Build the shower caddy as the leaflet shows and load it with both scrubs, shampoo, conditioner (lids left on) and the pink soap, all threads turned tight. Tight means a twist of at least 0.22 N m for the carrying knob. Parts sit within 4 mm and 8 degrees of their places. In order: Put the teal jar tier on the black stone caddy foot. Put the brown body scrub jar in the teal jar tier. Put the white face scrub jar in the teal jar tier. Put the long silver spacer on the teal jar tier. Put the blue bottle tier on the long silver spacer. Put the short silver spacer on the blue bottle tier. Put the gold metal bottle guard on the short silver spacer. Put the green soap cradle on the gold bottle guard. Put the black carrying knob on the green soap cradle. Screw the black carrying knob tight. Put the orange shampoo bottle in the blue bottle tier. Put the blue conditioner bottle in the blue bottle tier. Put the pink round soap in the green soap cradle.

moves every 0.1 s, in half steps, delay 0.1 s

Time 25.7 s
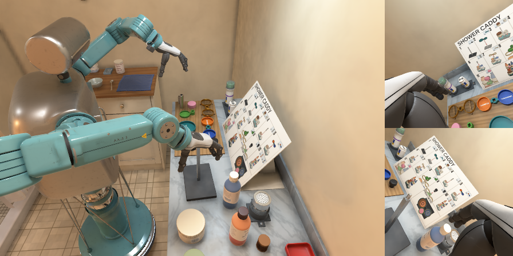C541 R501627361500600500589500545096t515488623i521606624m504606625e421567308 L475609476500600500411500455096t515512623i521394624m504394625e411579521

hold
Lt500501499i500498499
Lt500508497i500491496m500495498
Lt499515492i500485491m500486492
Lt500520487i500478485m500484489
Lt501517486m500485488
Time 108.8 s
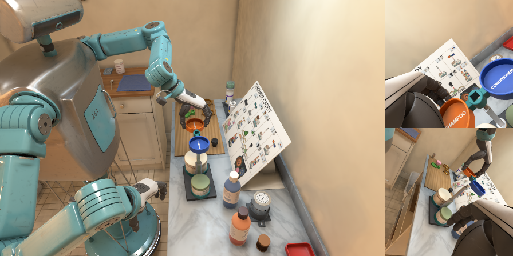C541 R467632325500600500545500589086t515497624i522597625m504597625e401622291 L499627404501600494401500487058t516492624i521419625m503418625e461572477

hold
hold
hold
hold
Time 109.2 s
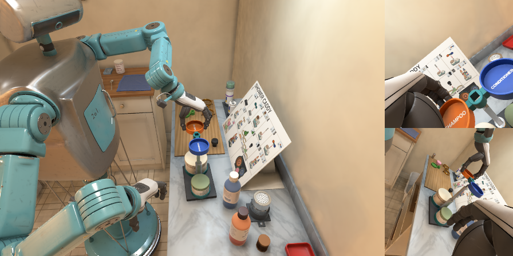C541 R467632325500600500545500589086t515497624i522597625m504597625e401622291 L499628404501600493401500487058t516492624i521419625m503418625e461572477

hold
L502502500502500499500t500469495m501512497
L504502499504500499500
L505504497506500500500
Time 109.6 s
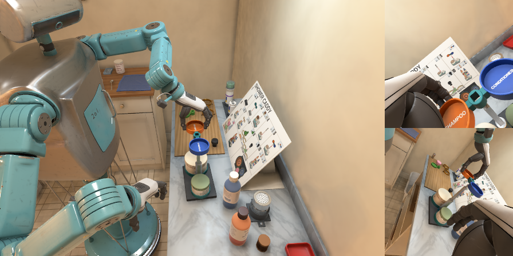C541 R467632326500600500545500589086t515497624i522597625m504597625e401622291 L499628405501600494401501487058t515492624i521419625m504418625e461572476

L503508497
L500512498
L500512500
L500512500500500500500
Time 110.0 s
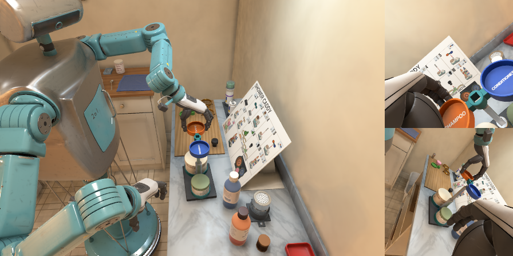C541 R467632325500600500545500589086t515497624i522597625m504597625e401622291 L500630404501600497401501487058t514492624i521419625m504418625e461573475

L500512500
L500512500
L500510500
L500510500
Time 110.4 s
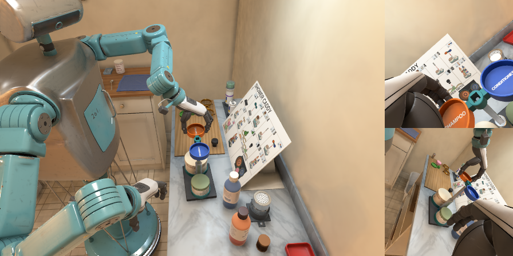C541 R467632325500600500545500589086t515497624i522597625m504597625e401622291 L500633404501600497401501487058t514492624i521419625m504418625e461574474

L500512500
L500512500t503469495m501512498
L500512500
L500512500
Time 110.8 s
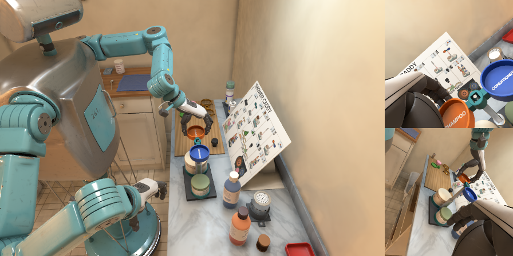C541 R467632325500600500545500589086t515497624i522597625m504597625e401622291 L500635404501600497401501487059t515492624i521419625m504418625e461576474

L500508500
hold
hold
L500512500
L500528500
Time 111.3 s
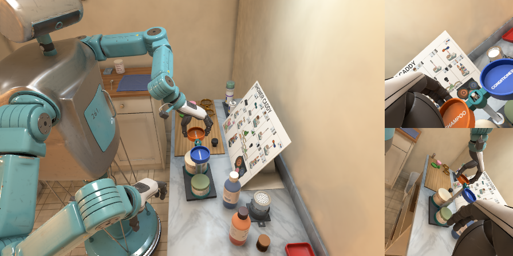C541 R467632325500600500545500589086t515497624i522597625m504597625e401622291 L500637404501600497401501487059t515492624i521419625m504418625e462577474

L500542500e501518496
L500552500e501520490
L500558500
L500564500
